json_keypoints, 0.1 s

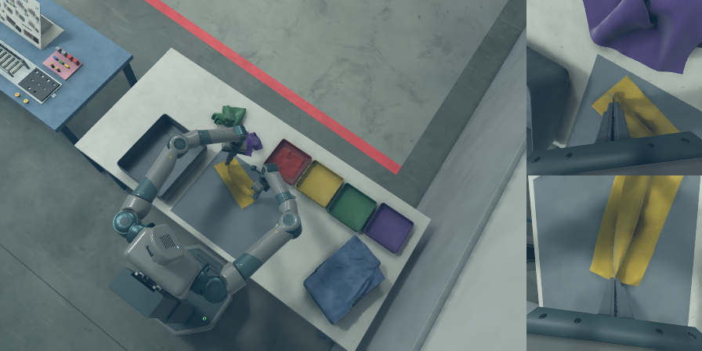R 605 -84 839, -37 7 -93, 91 -16 -37, 2. L 680 161 844, -36 8 -93, 53 -80 -28, 2. Base. Camera 41 -405 2976, 31 16 -94, 57 -82 5
{"right": {"points": [648.4, -92.8, 950.7, 594.5, -82.5, 843.4, 614.6, -86.0, 835.3]}, "left": {"points": [723.2, 150.7, 955.3, 685.6, 151.8, 840.9, 674.0, 169.4, 846.9]}, "base": [0.0, 0.0, 0.000]}

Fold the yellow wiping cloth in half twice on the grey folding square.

{"right": {"points": [614.7, -83.8, 979.6, 572.9, -77.3, 866.9, 592.0, -80.2, 861.4]}, "left": {"points": [682.7, 163.3, 989.1, 656.2, 160.3, 871.7, 644.6, 176.2, 875.6]}, "base": [-0.1, -0.1, 0.000]}
